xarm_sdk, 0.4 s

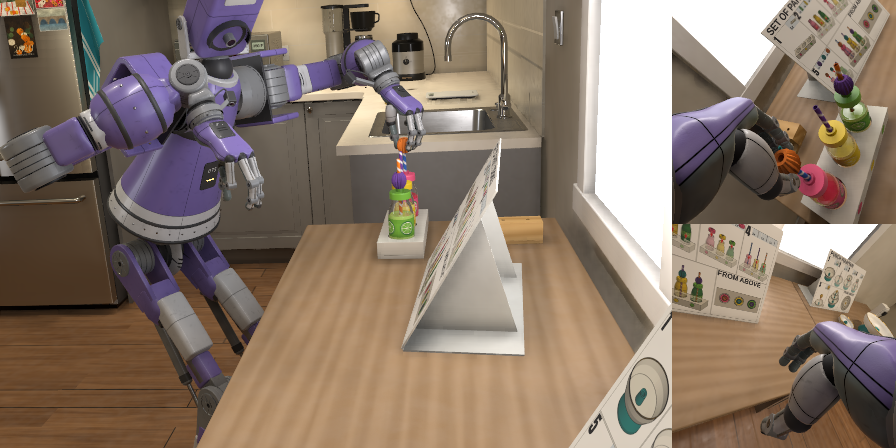R 405 -289 227, -1 0 -100, 97 -24 -1, 67, tips 15 6 125, 24 88 126, 7 88 125, -10 40 66. L 397 289 213, 0 1 -100, -98 19 0, 25, tips 16 -27 124, 24 -68 125, 6 -66 125, -10 -43 56. Base. Camera 1312 -1229 548, -57 77 -28, 81 58 -6
right.set_servo_cartesian([405.3, -288.6, 226.7, -179.5, -0.1, 76.3])
right.set_gripper_position(589)
right.move_thumb(15.1, 6.2, 124.6)
right.move_index(23.5, 87.7, 125.6)
right.move_middle(6.7, 87.7, 125.3)
right.move_ring(-9.9, 40.3, 65.9)
left.set_servo_cartesian([396.7, 289.3, 212.8, 179.7, 0.3, -100.7])
left.set_gripper_position(220)
left.move_thumb(15.5, -26.9, 124.2)
left.move_index(23.8, -67.6, 125.2)
left.move_middle(5.8, -65.9, 124.8)
left.move_ring(-10.0, -42.8, 55.5)
base.move(0.0, 0.0, 0.0)

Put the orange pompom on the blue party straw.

right.set_servo_cartesian([405.1, -288.7, 226.6, -179.5, -0.1, 76.3])
right.set_gripper_position(592)
right.move_thumb(15.2, 6.3, 124.7)
right.move_index(23.5, 87.6, 125.6)
right.move_ring(-9.9, 40.2, 66.0)
left.set_servo_cartesian([396.1, 290.0, 201.2, 179.7, 0.4, -100.7])
left.set_gripper_position(89)
left.move_thumb(16.9, -37.7, 121.5)
left.move_index(22.7, -60.8, 123.5)
left.move_middle(5.8, -62.3, 123.7)
left.move_ring(-10.0, -42.0, 56.2)
base.move(0.1, -0.1, 0.0)
